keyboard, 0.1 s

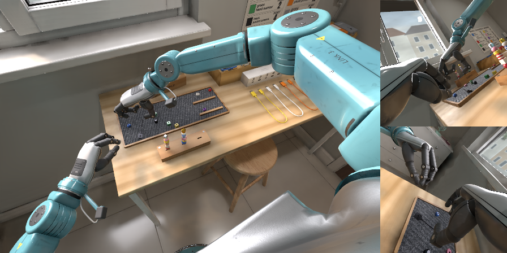R -174 462 380, -12 99 -1, -99 -12 -7, 29, tips 16 17 108, 16 78 110, 6 43 74. L -223 470 281, 32 59 74, 0 78 -62, 2, tips 15 -38 124, 21 -55 125, 4 -56 125. Base. Camera 525, 0 80 60, 100 0 0

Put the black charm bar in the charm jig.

R> a1 f6 x18 thumb 0 5 0 index 0 -3 1 L> x1
